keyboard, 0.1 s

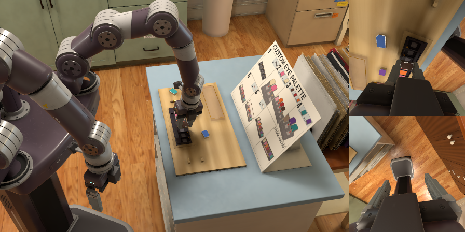R -181 907 578, 0 100 0, -36 0 -93, 94. L 43 1092 997, -11 99 11, -94 -7 -32, 33. Base. Camera 1153, 0 73 69, 100 0 0

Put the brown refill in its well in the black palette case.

L> a2 f4 w1 e2 x33
